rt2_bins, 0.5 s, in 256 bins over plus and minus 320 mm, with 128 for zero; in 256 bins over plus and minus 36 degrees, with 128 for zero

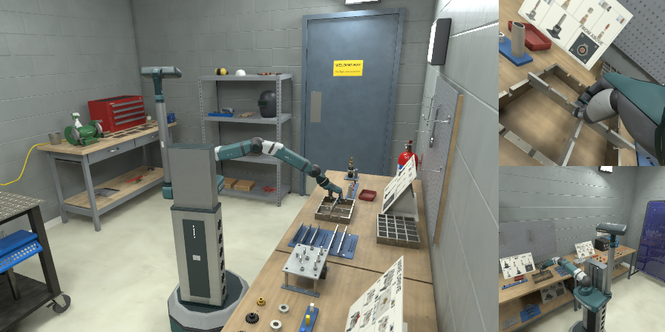R 136 -777 64, 14 -6 -99, -11 -99 4, 1, tips 16 39 124, 21 55 125, 4 54 125. Base. Camera -1706 -719 900, 92 23 -32, 23 -97 -3

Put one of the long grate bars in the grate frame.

0 128 128 126 128 127 129 254 128 128 128 128 128 128 128 128 128 128 128 128
